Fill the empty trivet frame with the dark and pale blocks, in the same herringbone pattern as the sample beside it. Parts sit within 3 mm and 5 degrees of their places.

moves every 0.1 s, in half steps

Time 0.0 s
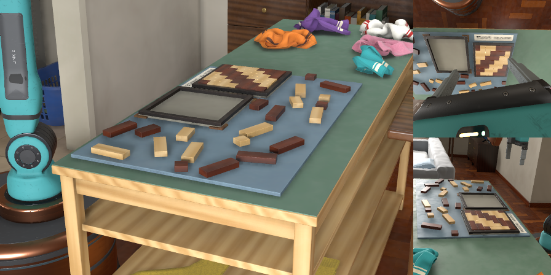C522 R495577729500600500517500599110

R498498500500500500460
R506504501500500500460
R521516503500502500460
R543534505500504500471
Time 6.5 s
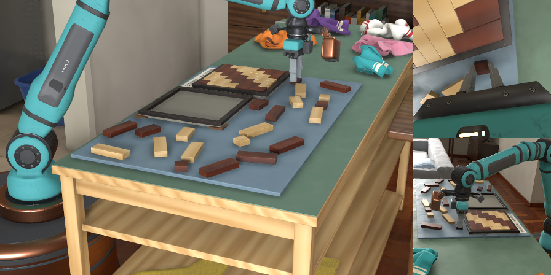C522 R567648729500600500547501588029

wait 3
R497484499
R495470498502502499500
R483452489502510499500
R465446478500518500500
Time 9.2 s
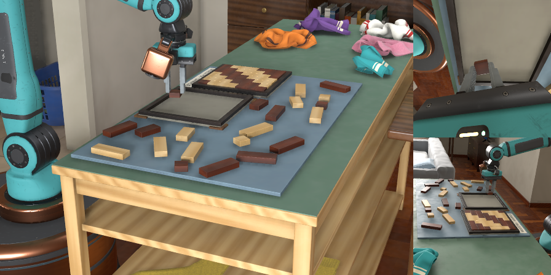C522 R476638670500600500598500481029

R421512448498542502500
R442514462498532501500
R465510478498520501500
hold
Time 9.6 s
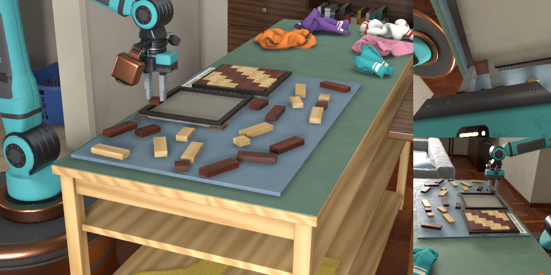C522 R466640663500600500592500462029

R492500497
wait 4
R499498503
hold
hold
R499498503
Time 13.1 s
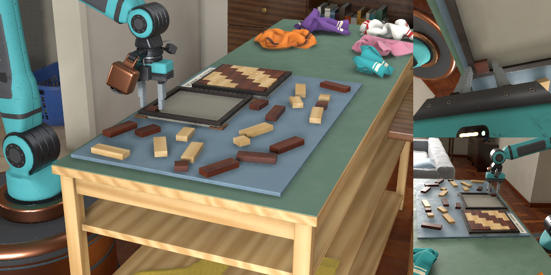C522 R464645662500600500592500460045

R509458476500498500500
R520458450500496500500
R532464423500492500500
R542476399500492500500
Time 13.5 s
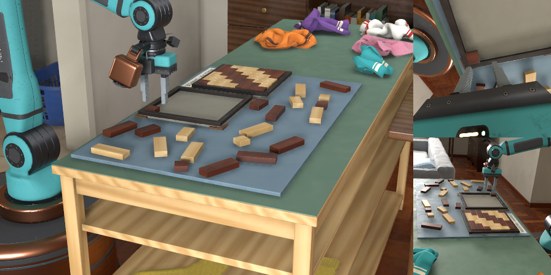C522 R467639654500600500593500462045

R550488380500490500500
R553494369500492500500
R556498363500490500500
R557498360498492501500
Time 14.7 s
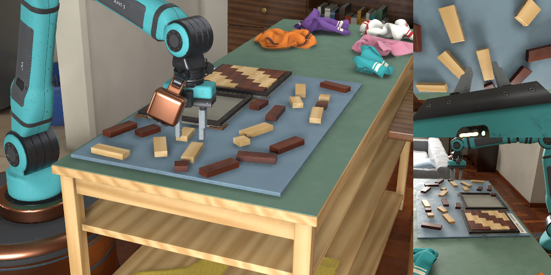C522 R491641598499600501597501476045

R510512475
R503504489498498499500
hold
hold
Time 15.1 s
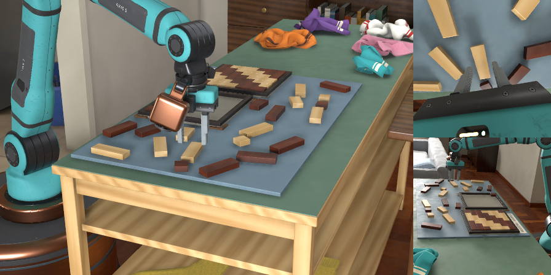C522 R492643594500600500597500477045

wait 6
R499496504
hold
hold
R497508505
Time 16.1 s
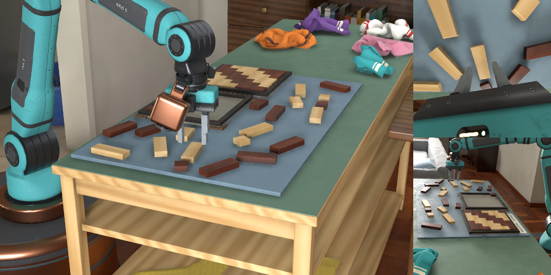C522 R492643594500600500597500477045

R497520505500502500500
R497526505
R499526502
hold
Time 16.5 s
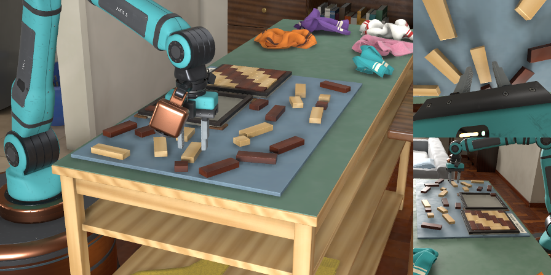C522 R492646595500600500597500476045

hold
hold
hold
R499498502500500500460
R499498502500500500460
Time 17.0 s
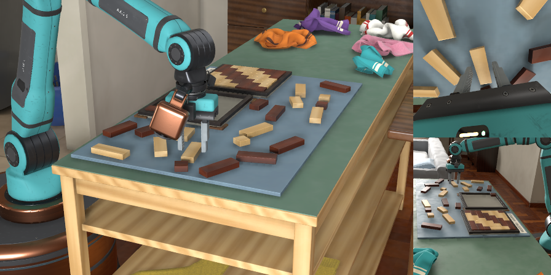C522 R492647594500600500597500476044

R499498502500500500460
R499498502500500500490
R499498502500500500490
R499498502500500500490
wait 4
R499484502
R499470502
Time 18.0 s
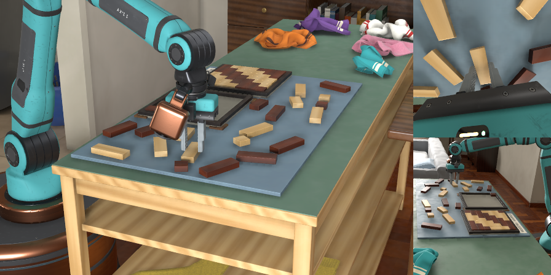C522 R492647595500600500597500476029

R497452511500492500500
R494446524500480500500
R489450542500468500500
R486460558500458500500
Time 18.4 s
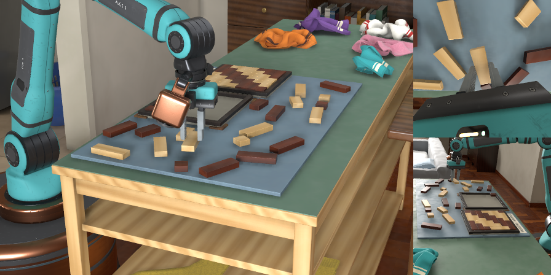C522 R492640597500600500599500484029

R481474572500454498500
R480488580500450500500
R479492587500450498500
R479496587500450500500
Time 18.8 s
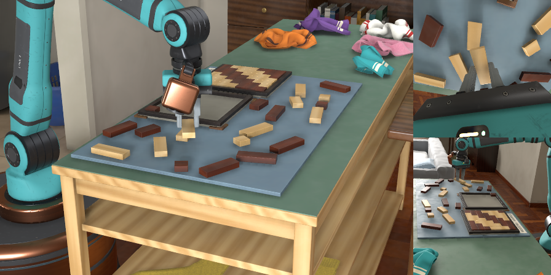C522 R489638609500600500599500510029

R479496588500450500500
R479496588500450500500
R479498587500450500500
R478498589500450500500
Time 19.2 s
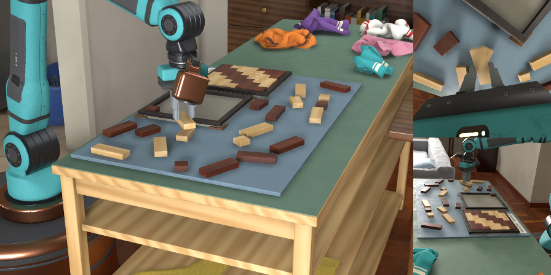C522 R486638622500600500593500537029

R478498588500450500500
R477496589503450499500
R478496587503450499500
R480496588501450498500
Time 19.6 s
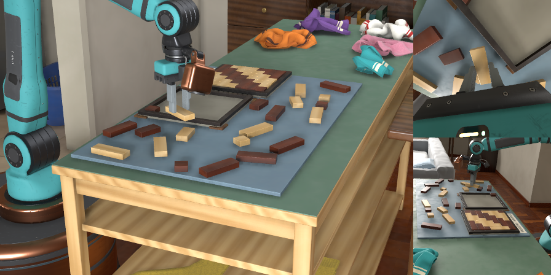C522 R483638636500600500579500561029

R480500588500450500500
R478502588500450500500
R478506580500450500500
R482508571502450499500
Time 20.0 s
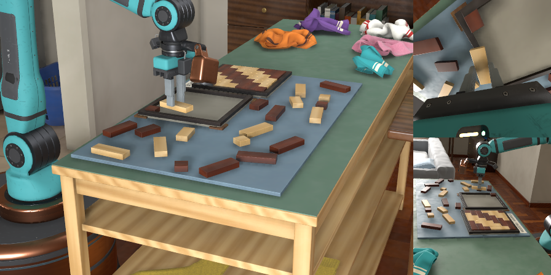C522 R480638649500600499559501580029

R486512555502458499500
R490514540502466499500
R493512524500480500500
hold
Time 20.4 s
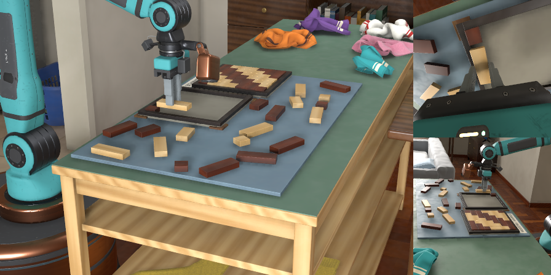C522 R478640656500600500543500590029

R498500505500496500500
hold
hold
hold
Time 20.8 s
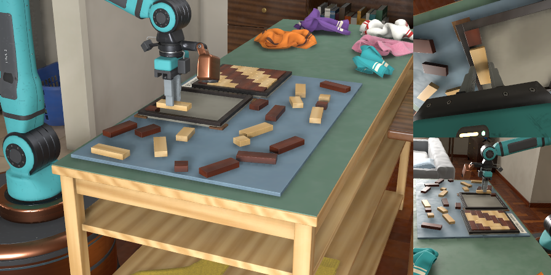C522 R478641657500600500540500592029

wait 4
R498504501
R496512500
R496520500
R496522500
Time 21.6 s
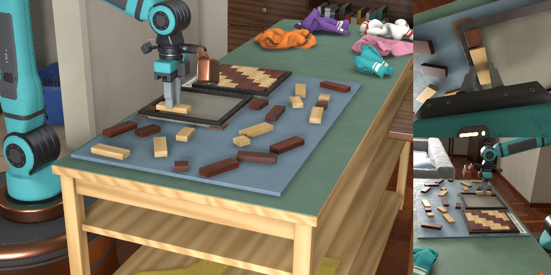C522 R478643657500600500540500592029

R493520499
R488518497
R486512497
hold
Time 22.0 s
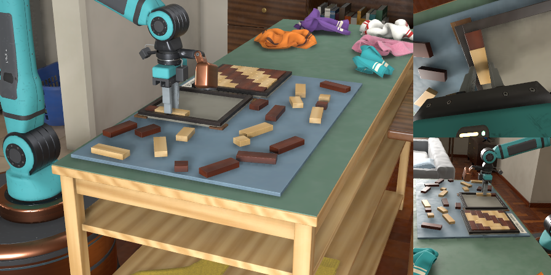C522 R477646656501600500540500592029

R493500499
hold
hold
R496500500
R499500503
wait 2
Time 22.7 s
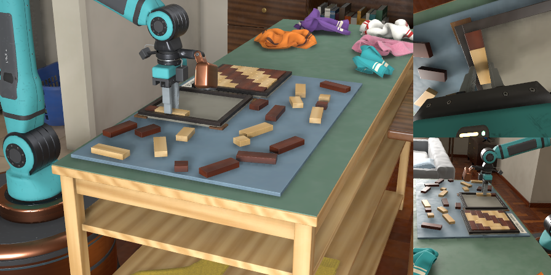C522 R477646656501600500540500592029

hold
hold
R498498501500500500516
hold
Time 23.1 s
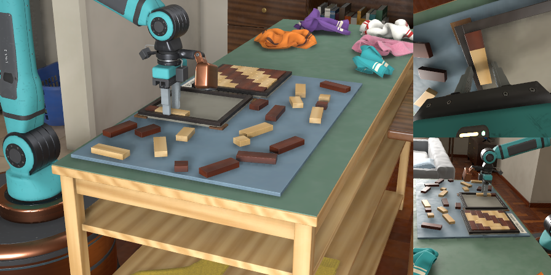C522 R476646657500600500540500592045

hold
hold
R498492501
R498480501
R495468493
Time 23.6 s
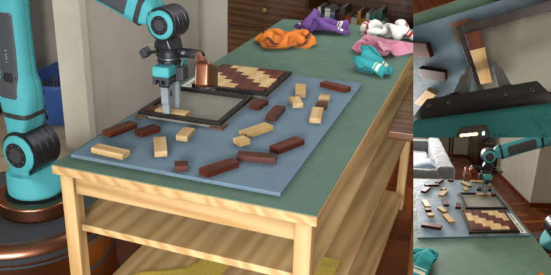C522 R477645656500600500540500592045

R487458480
R474460457500502500500
R461466432
R452476410500504500500
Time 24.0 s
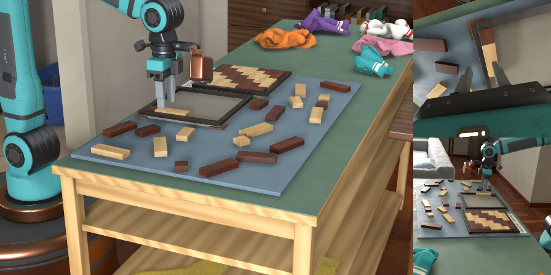C522 R473639649501600500541500591045

R442486395
R436494384499504503500
R433496379498504501500
R434498376498504501500
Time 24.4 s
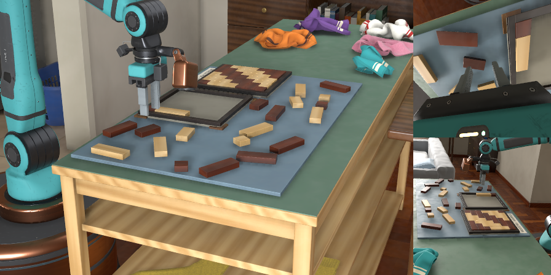C522 R465638634500600501542499591045

R433498377498504501500
R432500377498504501500
R433502375498504501500
R436506382498504501500
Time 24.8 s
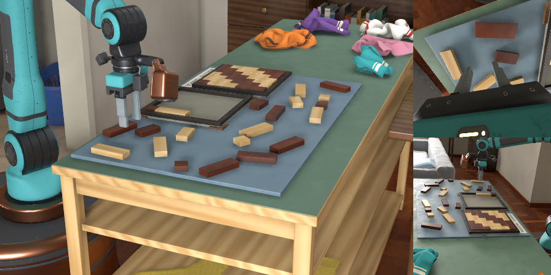C522 R453638612501600501545499589045

R442512393498504501500
R451516413498504501500
R462520434
R473520458
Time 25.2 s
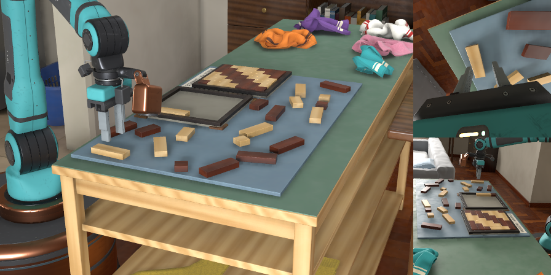C522 R446641598500600500547499589045

hold
R494506492
hold
hold
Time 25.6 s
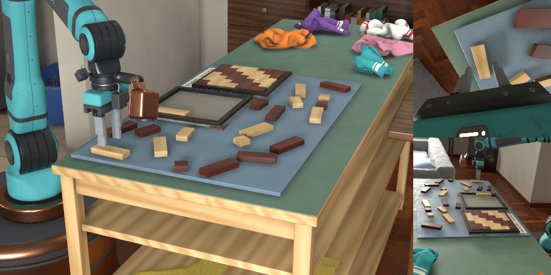C522 R445643596500600500547500589045

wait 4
R498508501500502500500
R496520502
R496528502
R496526502500502500500
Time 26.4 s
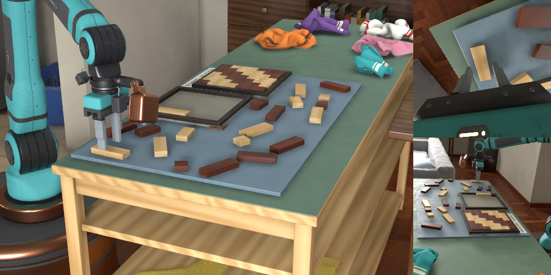C522 R445645596500600500547500588045

R498516501
hold
hold
R499498503
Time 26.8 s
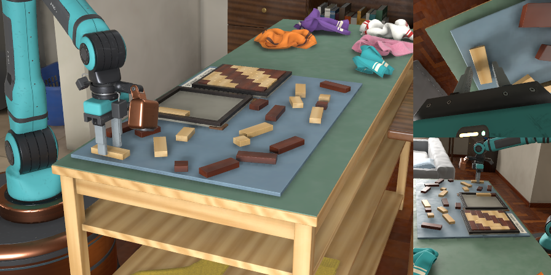C522 R445648596500600500548500588045

hold
hold
R499498503500500500460
R498498501500500500460
R498496501500500500461
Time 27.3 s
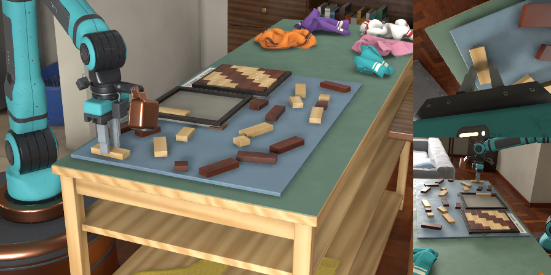C522 R445648596500600500548500588029

hold
hold
hold
R499484503
R501470506
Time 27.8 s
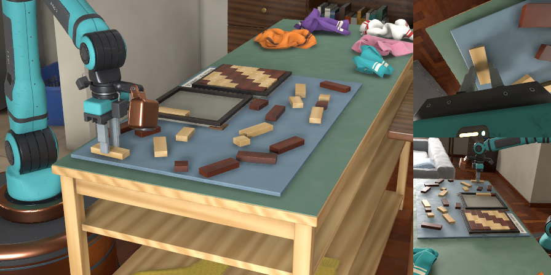C522 R445647596500600500548500588029

R506454519
R513446541500498500500
R527452570500496500500
R538462595
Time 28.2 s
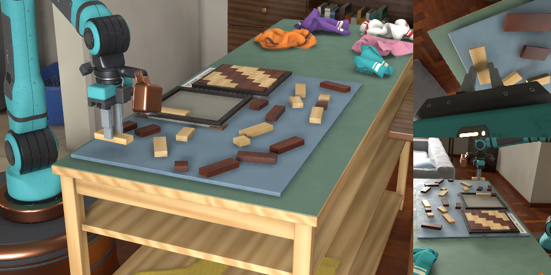C522 R447640602500600500547500588029

R547476618500496500500
R552486633500496500500
R556492642501494497500
R560496647
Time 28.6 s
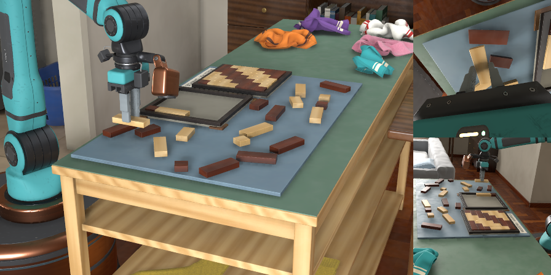C522 R456638622499600499545501589029

R560496647501494497500
R559498647502496499500
R559500647502496499500
R558502645502496499500
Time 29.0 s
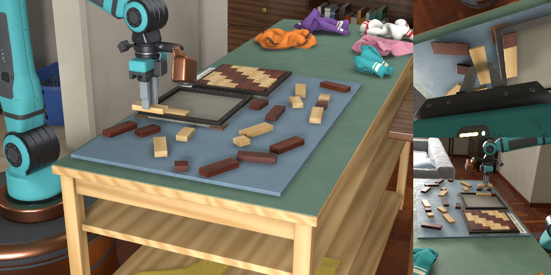C522 R465638645500600499542501591029

R554506634502496499500
R549510619502496499500
R536514593502496499500
R527516569
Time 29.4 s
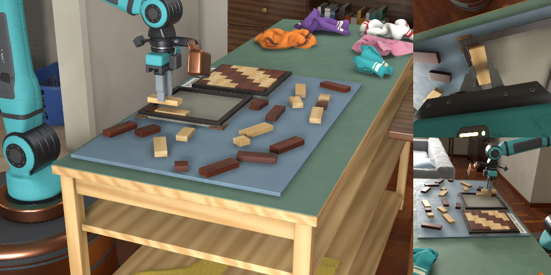C522 R473639663500600499540501592029

R514512542
R507506521
hold
hold
hold
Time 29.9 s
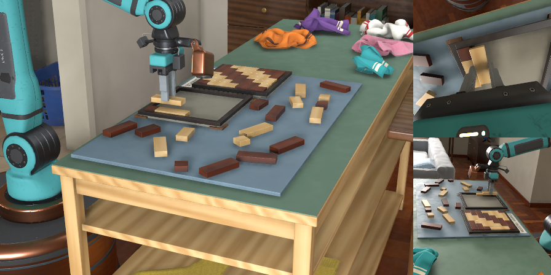C522 R474641667500600500540500592029

hold
hold
R497500499
hold
hold
R500498500
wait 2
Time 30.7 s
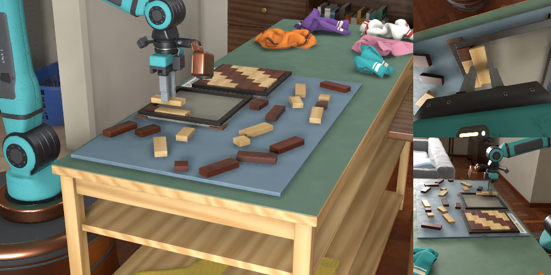C522 R474641666500600500540500592029

hold
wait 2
R498504501
R500510500
R500518500
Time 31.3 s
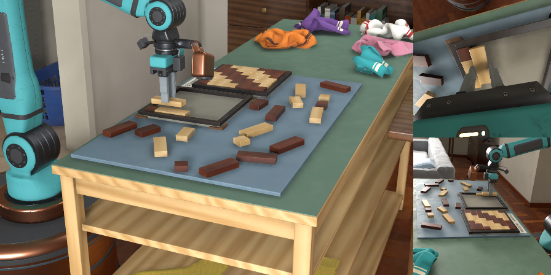C522 R474642666500600500540500592029

R498522501
R491518500
R486512497
R485502496
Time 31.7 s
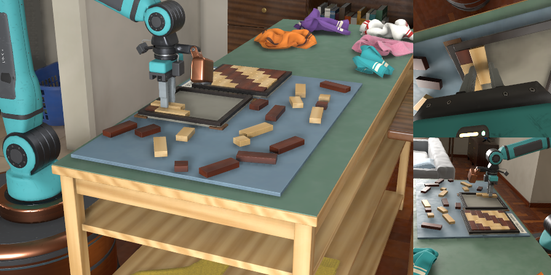C522 R473645666500600500540500592029

hold
hold
hold
R496500500499498503500
R499500503
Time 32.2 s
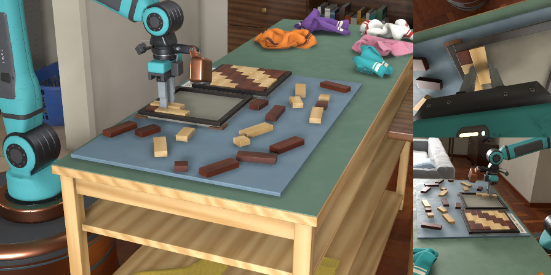C522 R473645666501600500540499592029

hold
hold
R498498501
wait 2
R498498501500500500516
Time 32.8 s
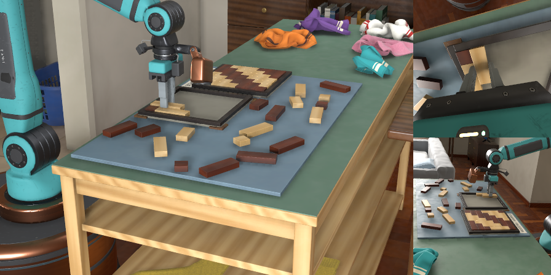C522 R473645666500600500540500592029

hold
hold
hold
R498492501
R498480501
